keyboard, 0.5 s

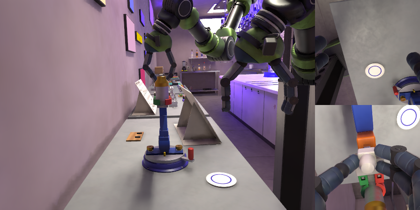R 10 52 779, 5 100 -1, 100 -5 -5, 17, tips 0 -17 145, 12 17 146, -12 17 146. L 199 95 472, 0 100 0, -97 0 25, 99, tips 0 59 145, 12 -57 147, -12 -57 147. Base. Camera 415, -1 18 98, 100 4 0

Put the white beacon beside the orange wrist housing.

R> f12 s3 j1 x16
